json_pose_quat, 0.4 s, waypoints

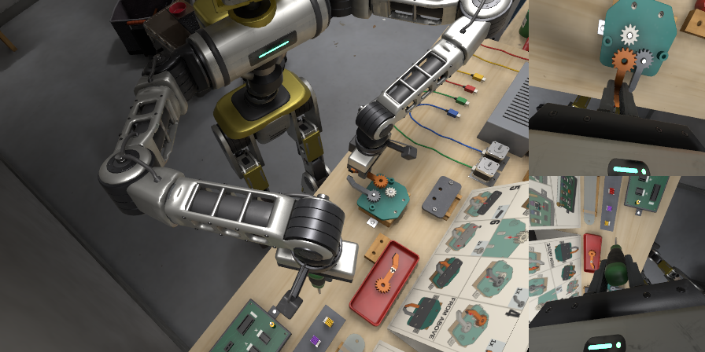R 532 -180 276, 0 0 -100, -72 -70 0, 29. L 345 90 80, -1 0 -100, 35 -94 0, 11. Base. Camera 661 -258 881, -49 14 -86, 50 85 -15
{"right": {"position": [0.532, -0.180, 0.276], "rotation": [0.000, 0.921, -0.389, -0.002], "gripper": 0.029}, "left": {"position": [0.345, 0.090, 0.080], "rotation": [0.002, -0.984, -0.179, 0.003], "gripper": 0.011}, "base": [0.000, 0.000, 0.000]}

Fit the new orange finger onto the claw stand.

{"right": {"position": [0.531, -0.180, 0.275], "gripper": 0.000}, "left": {"position": [0.345, 0.091, 0.077], "rotation": [0.003, -0.984, -0.179, 0.002], "gripper": 0.000}}
